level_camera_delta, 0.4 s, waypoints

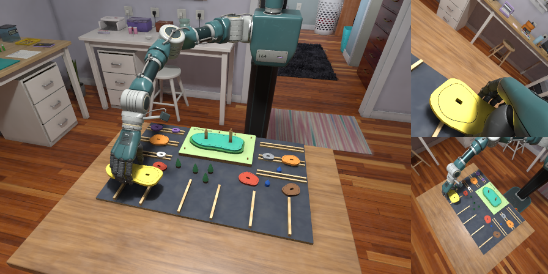R -225 584 593, 0 100 0, -24 0 -97, 65, tips 15 7 125, 21 87 126, 4 87 125, -12 88 121, -27 84 109. Camera 667, 0 60 80, 100 0 0

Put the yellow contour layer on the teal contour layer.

R551453540500500500486t500519499i500489500m500496500r500497500l500500500
